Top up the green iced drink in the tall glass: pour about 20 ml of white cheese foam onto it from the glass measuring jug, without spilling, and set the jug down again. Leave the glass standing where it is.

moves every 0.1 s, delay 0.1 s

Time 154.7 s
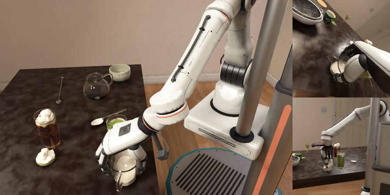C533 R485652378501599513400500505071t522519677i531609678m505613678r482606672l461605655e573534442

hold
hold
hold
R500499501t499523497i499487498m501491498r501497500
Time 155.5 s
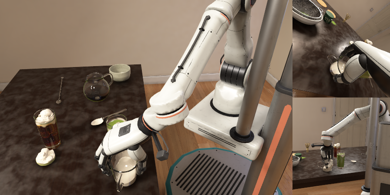C533 R484652378501599513400500505077t522515677i531611678m505615679r482607673l461605655e572534442

Rt500499500i500503500m500503500r500503500l500504500
Rt500494500i499508500m500507500r500511500l501510500
Rt499490500i499512500m500512500r500516500l500519500
Rt499487500i499516500m500515500r501519500l501519499
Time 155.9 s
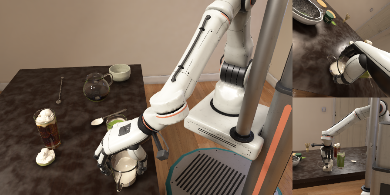C533 R484652378501599513400500505086t522511677i531617678m505620679r482615673l461613655e573534442

Rt500487500i499517500m500517500r501519500l500517497
Rt500488500i500515500m500514499r501516500l500513495
Rm501508499r500510500l499510496
Rm501502500
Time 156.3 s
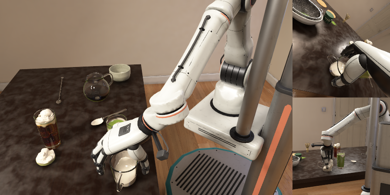C533 R484652378501599513400500505122t521495677i530638678m505639678r483638673l461634652e572534442

Rm500499500
R500497500m500499500
R500493500
R500487500
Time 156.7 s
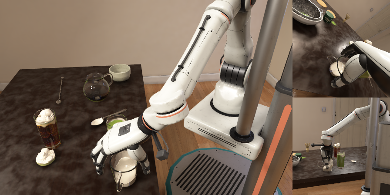C533 R484651378501599513400500505125t521493677i530639678m506639678r482640673l460640650e572534442

R501481499
R501475498
R500468498
R500461498
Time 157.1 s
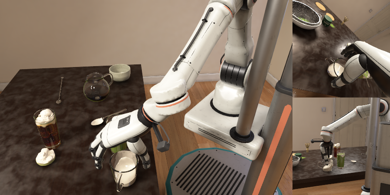C533 R484640376501599512400500505125t521493677i530639678m506639678r482640673l460640650e575532445

R501458498
R500458498
R500462499
R500471500
